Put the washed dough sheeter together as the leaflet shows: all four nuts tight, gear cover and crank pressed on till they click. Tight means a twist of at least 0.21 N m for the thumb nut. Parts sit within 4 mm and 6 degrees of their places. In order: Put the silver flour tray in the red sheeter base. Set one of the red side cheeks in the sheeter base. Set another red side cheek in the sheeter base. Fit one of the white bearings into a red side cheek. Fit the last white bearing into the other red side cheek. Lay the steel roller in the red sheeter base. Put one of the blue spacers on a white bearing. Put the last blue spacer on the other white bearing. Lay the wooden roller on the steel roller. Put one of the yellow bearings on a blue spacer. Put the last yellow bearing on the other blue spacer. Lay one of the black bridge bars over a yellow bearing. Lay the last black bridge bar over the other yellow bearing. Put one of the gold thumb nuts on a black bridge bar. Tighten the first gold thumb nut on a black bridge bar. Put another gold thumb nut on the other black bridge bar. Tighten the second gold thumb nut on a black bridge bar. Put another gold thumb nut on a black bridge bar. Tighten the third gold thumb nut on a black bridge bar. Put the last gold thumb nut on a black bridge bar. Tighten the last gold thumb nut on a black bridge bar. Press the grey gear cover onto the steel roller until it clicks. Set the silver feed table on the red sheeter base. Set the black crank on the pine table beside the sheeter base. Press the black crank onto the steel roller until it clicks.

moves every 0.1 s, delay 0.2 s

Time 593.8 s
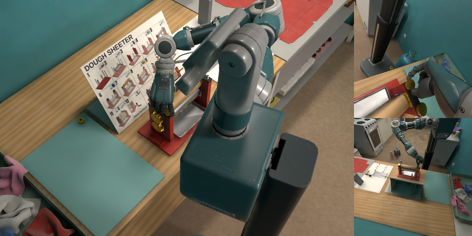C553 R490758452500600500490500400003t501534624i529559625m506545569r490541562l478541556e564685482

Rt511505499i493493497
Rt511506498i492493497
Rt512507498i493492497
Ri494491497
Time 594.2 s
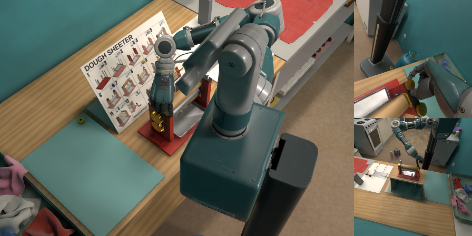C553 R490758452500600500490500400007t503531624i527561626m506545569r490541562l478541556e564686482

Rt510510497i496491497
Rt505500499i497500499
Rt503498499i498503499
Rt501496500i499504500
